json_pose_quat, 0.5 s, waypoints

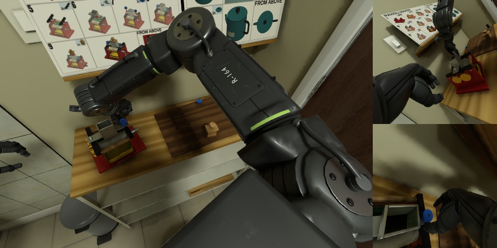R 591 -109 155, 0 0 -100, 72 -69 0, 27, tips 13 12 104, 13 66 105, 5 37 62, -8 34 54, -18 33 49. L 569 185 199, 23 -39 -89, -45 77 -46, 20, tips 12 -23 104, 18 -56 105, 3 -55 105, -10 -56 102, -23 -58 92. Base. Head -38 50. Camera 116 -46 609, 51 -40 -76, -62 -79 0
{"right": {"position": [0.591, -0.109, 0.155], "rotation": [0.000, -0.919, -0.393, -0.002], "gripper": 0.027, "thumb": [0.013, 0.012, 0.104], "index": [0.013, 0.066, 0.105], "middle": [0.005, 0.037, 0.062], "ring": [-0.008, 0.034, 0.054], "little": [-0.018, 0.033, 0.049]}, "left": {"position": [0.569, 0.185, 0.199], "rotation": [0.063, -0.256, 0.938, -0.226], "gripper": 0.020, "thumb": [0.012, -0.023, 0.104], "index": [0.018, -0.056, 0.105], "middle": [0.003, -0.055, 0.105], "ring": [-0.010, -0.056, 0.102], "little": [-0.023, -0.058, 0.092]}, "base": [0.000, 0.000, 0.000], "head": [-0.664, 0.867]}

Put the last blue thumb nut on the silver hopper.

{"right": {"position": [0.563, -0.289, 0.135], "rotation": [0.000, -0.839, -0.544, -0.002], "ring": [-0.008, 0.034, 0.055]}, "left": {"position": [0.568, 0.184, 0.199], "rotation": [0.063, -0.256, 0.938, -0.225], "ring": [-0.010, -0.057, 0.102], "little": [-0.023, -0.059, 0.092]}, "head": [-0.662, 0.867]}
